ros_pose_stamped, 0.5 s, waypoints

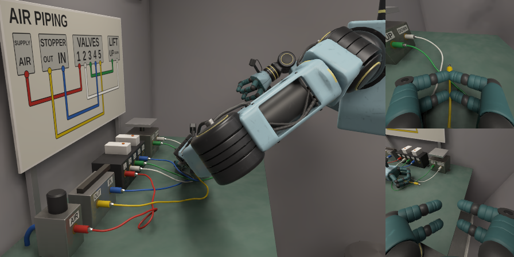R 570 -191 173, 49 66 -57, 80 -60 0, 22, tips 19 -19 109, 19 19 109, -19 19 109, -19 -19 109. L 524 125 22, 57 -72 -41, -78 -62 0, 0, tips 19 4 111, 19 -7 111, -19 -8 110, -19 8 110. Base. Camera -128 888 380, 63 -73 -25, -76 -65 0
right_pose: {position: {x: 0.5702, y: -0.1905, z: 0.1725}, orientation: {x: -0.791, y: -0.399, z: -0.414, w: 0.207}}
right_gripper: {position: 0.0220}
right_thumb: {thumb_x: 0.0186, thumb_y: -0.0190, thumb_z: 0.1089}
right_index: {index_x: 0.0186, index_y: 0.0192, index_z: 0.1093}
right_middle: {middle_x: -0.0186, middle_y: 0.0195, middle_z: 0.1086}
right_ring: {ring_x: -0.0186, ring_y: -0.0186, ring_z: 0.1090}
left_pose: {position: {x: 0.5243, y: 0.1247, z: 0.0223}, orientation: {x: 0.756, y: -0.364, z: 0.489, w: 0.237}}
left_gripper: {position: 0.0000}
left_thumb: {thumb_x: 0.0186, thumb_y: 0.0045, thumb_z: 0.1108}
left_index: {index_x: 0.0186, index_y: -0.0068, index_z: 0.1113}
left_middle: {middle_x: -0.0186, middle_y: -0.0079, middle_z: 0.1096}
left_ring: {ring_x: -0.0186, ring_y: 0.0080, ring_z: 0.1100}
base: {forward: 0.0000, left: 0.0000, turn_left: 0.000}

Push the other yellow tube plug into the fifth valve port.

right_pose: {position: {x: 0.5702, y: -0.1903, z: 0.1725}, orientation: {x: -0.791, y: -0.399, z: -0.414, w: 0.207}}
right_gripper: {position: 0.0216}
right_thumb: {thumb_x: 0.0186, thumb_y: -0.0191, thumb_z: 0.1090}
right_index: {index_x: 0.0186, index_y: 0.0192, index_z: 0.1092}
right_middle: {middle_x: -0.0186, middle_y: 0.0195, middle_z: 0.1085}
right_ring: {ring_x: -0.0186, ring_y: -0.0192, ring_z: 0.1091}
left_pose: {position: {x: 0.5136, y: 0.1028, z: 0.0497}, orientation: {x: 0.754, y: -0.369, z: 0.487, w: 0.240}}
left_thumb: {thumb_x: 0.0186, thumb_y: -0.0051, thumb_z: 0.1023}
left_index: {index_x: 0.0186, index_y: 0.0067, index_z: 0.0988}
left_middle: {middle_x: -0.0186, middle_y: 0.0062, middle_z: 0.0996}
left_ring: {ring_x: -0.0186, ring_y: -0.0065, ring_z: 0.0990}
